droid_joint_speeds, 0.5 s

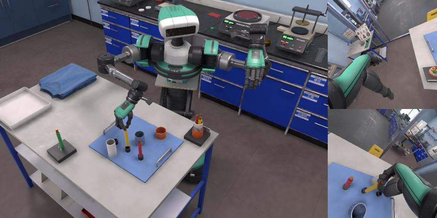R joints 108 34 -90 88 -123 96 -90, 625 -168 1003, 3 -2 -100, 77 -64 4, 2, tips 15 37 124, 24 54 125, 6 54 125, -10 40 58, -21 40 53. L joints 104 63 -35 94 76 -115 21, 460 380 1245, 0 0 -100, -100 0 0, 96, tips 15 12 123, 21 -106 124, 4 -106 125, -13 -107 122, -28 -104 102. Torso joints 209. Base. Camera 1548 201 1932, -75 -14 -64, -19 98 0

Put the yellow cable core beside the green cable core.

[0.21, 0.11, 0.10, -0.26, 0.10, 0.01, -0.46, 1.00, 0.000, 0.000, 0.000, 0.000, 0.000, 0.000, 0.000, 0.000, 0.000, -0.001, 0.002, -0.001, -0.001, 0.003, -0.004, 0.00, 0.00, 0.00, 0.00, 0.00, 0.00, 0.00, 0.00, 0.000, 0.000, 0.000, 0.000, 0.000, 0.000, 0.000, 0.000, 0.000, 0.000, 0.000, 0.000, 0.000, 0.000, 0.000, 0.000, 0.000, 0.000, 0.000]
